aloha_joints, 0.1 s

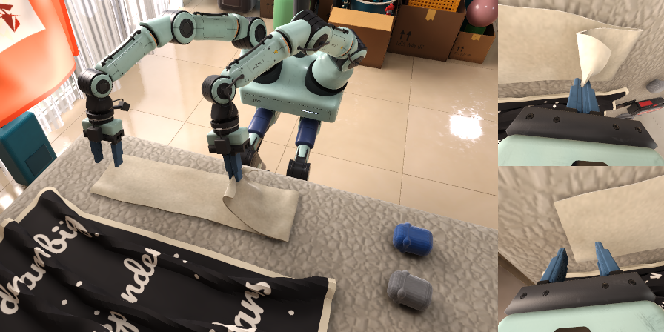R joints 13 41 -3 44 -6 63 -22, 547 -381 619, 25 5 -97, -6 100 3, 53. L joints -39 49 -13 55 -41 69 40, 525 0 666, 32 29 -90, -5 96 29, 5. Torso joints 30. Camera 1129 247 1380, -65 -23 -72, -33 94 0
[-0.680, 0.862, -0.222, 0.957, -0.724, 1.213, 0.704, 0.05, 0.220, 0.716, -0.060, 0.760, -0.099, 1.107, -0.383, 0.56, 0.030]

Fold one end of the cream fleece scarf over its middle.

[-0.708, 1.047, -0.243, 0.808, -0.749, 1.248, 0.745, 0.00, 0.221, 0.716, -0.060, 0.760, -0.099, 1.108, -0.384, 0.56, 0.030]
